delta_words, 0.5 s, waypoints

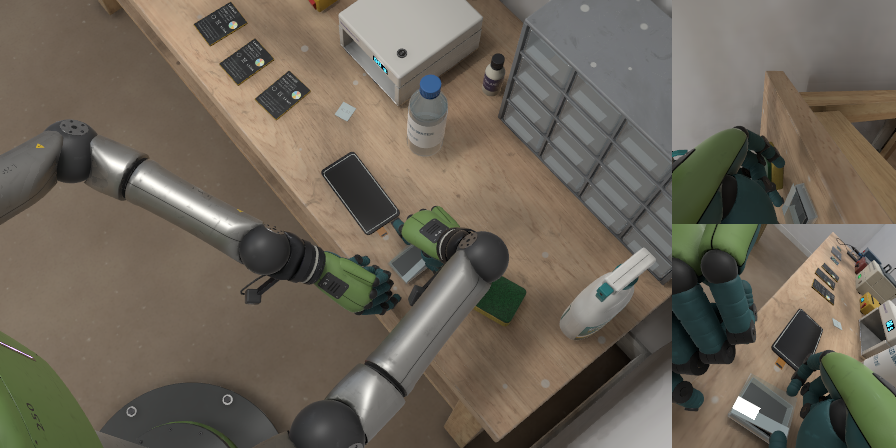R 65 1284 423, 0 100 0, -64 0 77, 24, tips 16 20 107, 17 73 107, 6 44 64, -10 42 57, -22 41 52. L -2 1263 371, 57 70 43, -60 0 80, 43, tips 15 -7 124, 15 -86 125, 6 -43 74, -10 -41 66, -22 -39 59. Camera 2104, -5 94 35, 100 6 0

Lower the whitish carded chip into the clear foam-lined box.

R right 1 up 9 near 1 tipaway 0 close 15t499503499i500496499m500500500r500500500l500500500 L left 11 up 42 near 9 tipaway 0 close 1t500500500i501500500m500500500r500500500l500500500
